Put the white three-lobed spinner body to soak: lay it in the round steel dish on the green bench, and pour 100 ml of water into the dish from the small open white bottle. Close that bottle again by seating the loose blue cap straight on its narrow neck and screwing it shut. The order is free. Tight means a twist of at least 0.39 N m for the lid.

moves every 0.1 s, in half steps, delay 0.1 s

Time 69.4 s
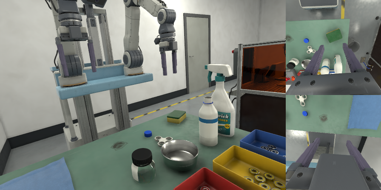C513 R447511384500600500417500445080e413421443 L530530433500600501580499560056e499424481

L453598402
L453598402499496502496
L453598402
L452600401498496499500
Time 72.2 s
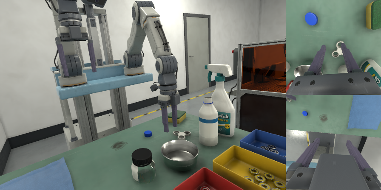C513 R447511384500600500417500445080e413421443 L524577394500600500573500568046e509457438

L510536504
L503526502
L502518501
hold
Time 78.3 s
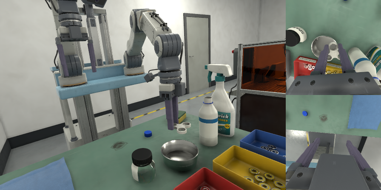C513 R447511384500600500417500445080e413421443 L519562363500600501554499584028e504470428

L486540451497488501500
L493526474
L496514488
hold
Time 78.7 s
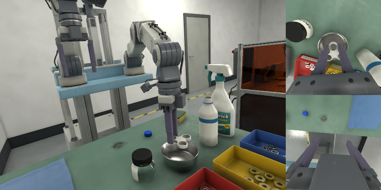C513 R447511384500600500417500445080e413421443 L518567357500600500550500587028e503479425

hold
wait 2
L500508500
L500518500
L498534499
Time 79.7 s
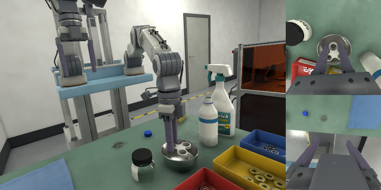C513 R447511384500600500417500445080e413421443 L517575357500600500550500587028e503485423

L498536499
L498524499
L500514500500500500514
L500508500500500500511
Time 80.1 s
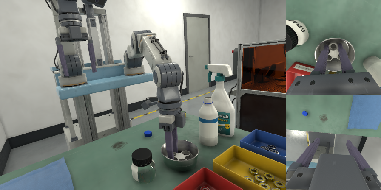C513 R447511384500600500417500445080e413421443 L517581357500600500550500587029e503488422

hold
hold
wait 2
L500490500
L500476500
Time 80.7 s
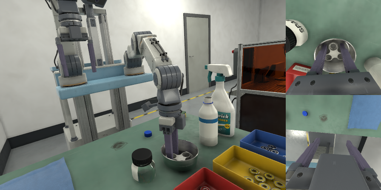C513 R447511384500600500417500445080e413421443 L517582357500600500550500587039e503488422

L500454500500498500500
L499438502500496500500
L498424503500488500500
L496420510500480500500
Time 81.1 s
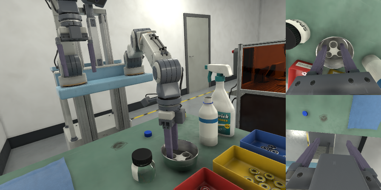C513 R447511384500600500417500445080e413421443 L517575357500600500549500587039e503482424

L492426516500468500500
L488434526500460500500
L485450535500456500500
L480464546500454500505
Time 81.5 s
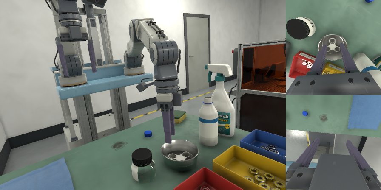C513 R447511384500600500417500445080e413421443 L516563359500600499533501594039e501471427

L476480556502452501500
L474492564502452501500
L472504570502452501500
L470514573500452500500
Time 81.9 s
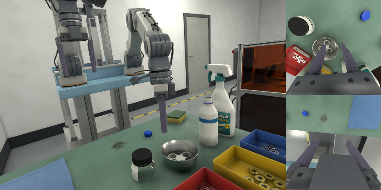C513 R447511384500600500417500445080e413421443 L512560368500600500507500600044e499460432

L468522577500452500500
L467530578500452500504
L467534578500452500500
L468538577500452500500
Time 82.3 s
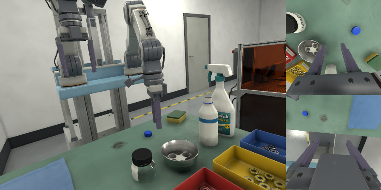C513 R447511384500600500417500445080e413421443 L507564380500600499480501598048e497453437

L471538572500452500500
L472538567502452501500
L474534559502452501500
L478532553502452501505
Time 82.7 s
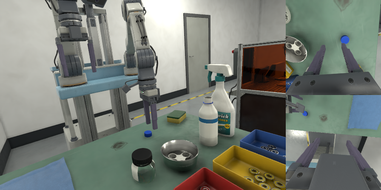C513 R447511384500600500417500445080e413421443 L502570392500600500455501589048e495450439

L483526541500454500500
L487520532500456500500
L492514521500464500497
L494508513500474500500
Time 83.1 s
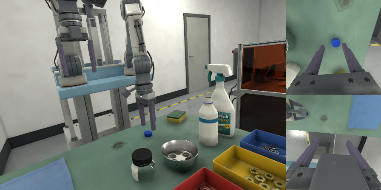C513 R447511384500600500417500445080e413421443 L499574398500600500434500575051e494450439

L497504505500484500500
hold
hold
hold
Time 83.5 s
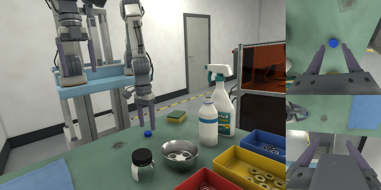C513 R447511384500600500417500445080e413421443 L499575399500600500427500568050e494450439

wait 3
L500504500
L499512497
L498520496
L496528495
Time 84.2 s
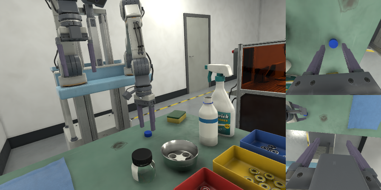C513 R447511384500600500417500445080e413421443 L499576399500600500427500568050e494451438

L497528498
L498528499
L498524499
L500520500
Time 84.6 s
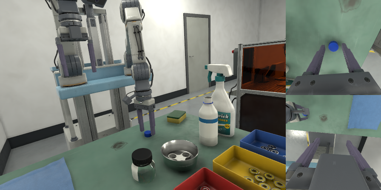C513 R447511384500600500417500445080e413421443 L498581399500600500427500568050e494454436

L500514500
L500510500
hold
hold
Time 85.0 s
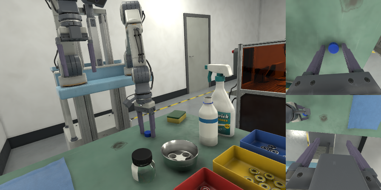C513 R447511384500600500417500445080e413421443 L498583398500600500427500568050e494455435

hold
L500500500500500500460
L500500500500500500460
L500498500500500500468
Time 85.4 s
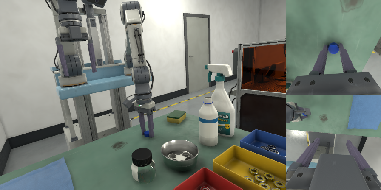C513 R447511384500600500417500445080e413421443 L498583398500600500427500568031e494456435

hold
hold
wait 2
R504500498498496496500 L502486501500496500500
R510502495495492492500 L504470500500492500500
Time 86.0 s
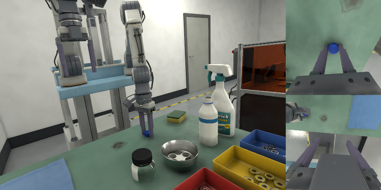C513 R447511384500600500417500445080e413421444 L498583398500600500427500568030e494455435

R522506488492484483500 L513440499500486500500
R535514482489478476500 L521414497500480500500
R552522478486472470500 L532394494500476500500
R565530475484470466500 L539384494500474500500
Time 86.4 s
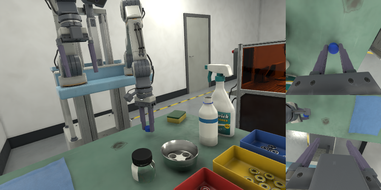C513 R451513382510599496422505437080e413421444 L500573398500600499422501562030e495448441

R580540475482468465500 L549382493502472501500
R593548474480468464500 L555382492502474501500
R603556476480468464500 L559384493500474500500
R612562476482468465500 L562386492501472498500
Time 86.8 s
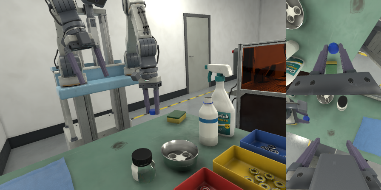C513 R465519378530595491437512424080e416422439 L508554397500600500413500550030e498439451

R618566478482468465500 L565388491501470498500
R624570480482468465500 L566392490500468500500
R626572481482470465500 L563402490500466500500
R627574483481470467500 L555416492500466500500
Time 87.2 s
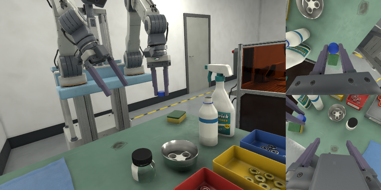C513 R484530375550586490454516412080e425426426 L518536395500600499406500534030e500435457

R628574484481472467500 L542440494500470500500
R629574487481470467500 L527462496500478500500
R631572491482470465500 L514480497500486500500
R631572495482470465500
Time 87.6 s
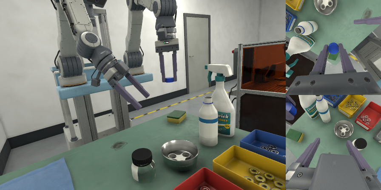C513 R504542373565575492472514405080e438437411 L525527394500600499402500519030e502435458

R630570500482470465500
R630568504483470463500
R626564511483470463500
R615556514484470466500
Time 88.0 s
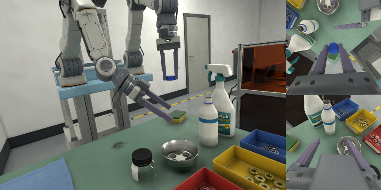C513 R525553373579561498491508401080e452453401 L525526394500600499402500517030e502435458

R592544516486476470500
R567530514491482477500
R541516510
R520506506497494493500
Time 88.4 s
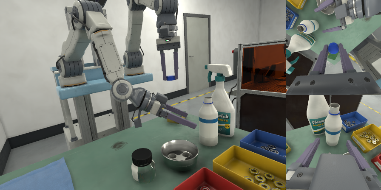C513 R539561375587549505505501400080e460466397 L525526394500600499402500517030e502435458

R508502503498498496500
R502500501
hold
hold
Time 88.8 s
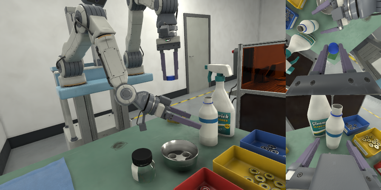C513 R541561375588547505506500400080e460467397 L525526394500600499402500517030e502435458

R509504501
R521508501
R541516502
R558520501
R569524503
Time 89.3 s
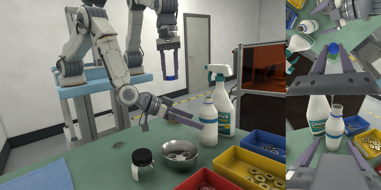C513 R544563375588547506506500400080e463470398 L525526394500600499402500517030e502435458

R570522502
R560520503
R548514502
R532508502
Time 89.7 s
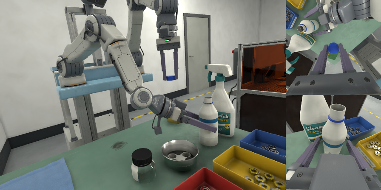C513 R555566376588547506506500400080e468476399 L525526394500600499402500517030e502435458

hold
R509502501
hold
hold
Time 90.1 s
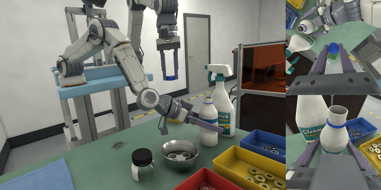C513 R558567376588547505506500400080e469478400 L525526394500600499402500517030e502435458

R500500500500500500460
R500500500500500500460
R500500500500500500460
R500500500500500500490
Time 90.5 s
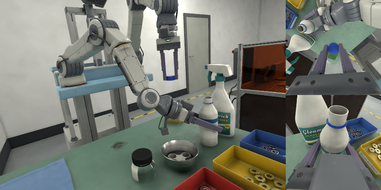C513 R558567376588547505506500400059e469478400 L525526394500600499402500517030e502435458

R500500500500500500490
R500500500500500500490
hold
hold
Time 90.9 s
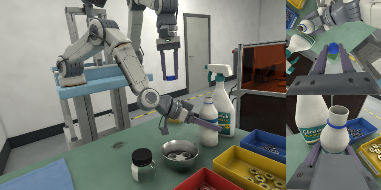C513 R558567376588547505506500400059e469478400 L525526394500600499402500517030e502435458

hold
hold
R496490502504500500500
R492478502509500501500
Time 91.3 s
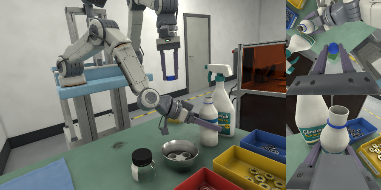C513 R558567376588547505506500400059e469478400 L525526394500600499402500517030e502435458

R485462505518500502500
R476454508528500501500
R466454512537500502500
R456462513543500504500
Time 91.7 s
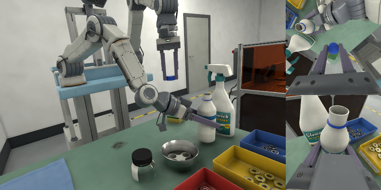C513 R556562377588547510506511401059e466473399 L525526394500600499402500517030e502435458

R451472514546500503500
R444482517546500503500
R440490516547500501500
R437496517546500503500
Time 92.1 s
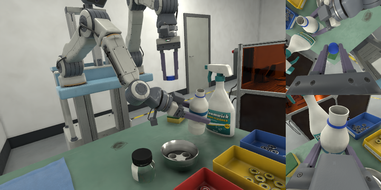C513 R548557379587544521505535406059e461470396 L525526394500600499402500517030e502435458

R434502518546498503500
R434508518546498503500
R437514517548500502500
R443516516548500502500
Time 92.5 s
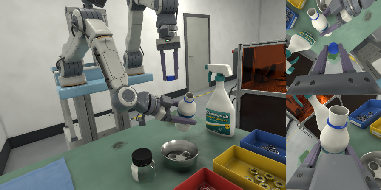C513 R537558382586539532505557418059e457472391 L525526394500600499402500517030e502435458

R448520514548500502500
R455522512546500503500
R463524510544500502500
R471524508541500502500
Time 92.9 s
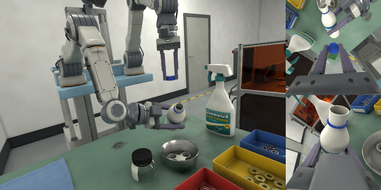C513 R529561384586530541504577436059e454479386 L525526394500600499402500517030e502435458

R480520506534500503500
R488514504525500502500
R493508503516500501500
hold
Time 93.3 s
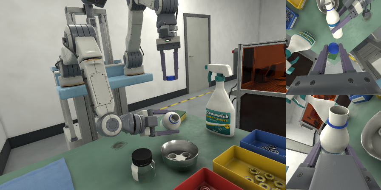C513 R526565385586523546503587451059e453485383 L525526394500600499402500517030e502435458

hold
hold
hold
R501496503513500501500
